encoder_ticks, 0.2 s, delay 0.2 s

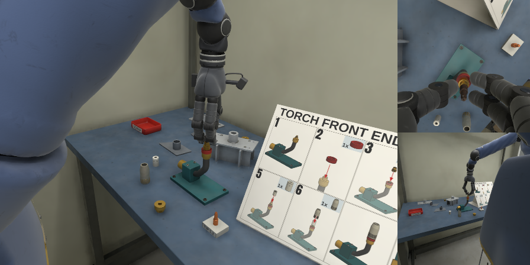R joints 139 9 -119 116 -51 35 -24, 587 89 179, 0 0 -100, -75 -66 0, 15, tips 0 -19 176, 15 18 178, -15 18 178. Torso joints 555. Camera 212 -502 495, 46 79 -41, 87 -49 2
3629,2155,697,3373,1468,2446,1773,15,0,-19,176,15,18,178,-15,18,178,555

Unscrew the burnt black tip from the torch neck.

3589,2175,749,3377,1398,2429,2274,15,0,-19,176,15,17,178,-15,19,178,555
